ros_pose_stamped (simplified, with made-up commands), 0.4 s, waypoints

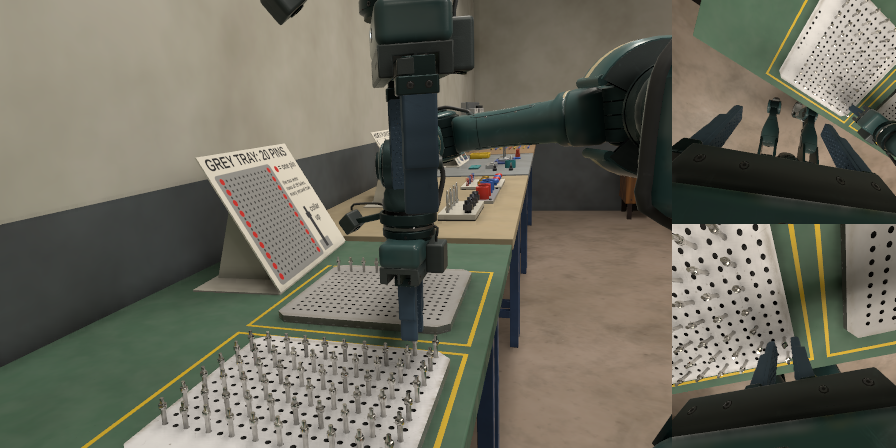R 378 -124 51, 0 0 -100, -33 -94 0, 20. L 397 126 268, 0 0 -100, 0 -100 0, 110. Base. Camera 436 520 319, 5 -98 -19, -100 -4 -7
right_pose: {position: {x: 0.3782, y: -0.1242, z: 0.0515}, orientation: {x: 0.986, y: -0.167, z: 0.001, w: 0.001}}
right_gripper: {position: 0.0202}
left_pose: {position: {x: 0.3972, y: 0.1258, z: 0.2685}, orientation: {x: 1.000, y: 0.001, z: 0.000, w: 0.000}}
left_gripper: {position: 0.1100}
base: {forward: 0.0000, left: 0.0000, turn_left: 0.000}

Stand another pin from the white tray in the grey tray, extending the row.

right_pose: {position: {x: 0.3776, y: -0.1250, z: 0.0372}, orientation: {x: 0.986, y: -0.166, z: -0.001, w: 0.000}}
right_gripper: {position: 0.0154}
left_pose: {position: {x: 0.3972, y: 0.1258, z: 0.2684}, orientation: {x: 1.000, y: 0.001, z: 0.000, w: 0.000}}
base: {forward: -0.0007, left: 0.0003, turn_left: 0.000}
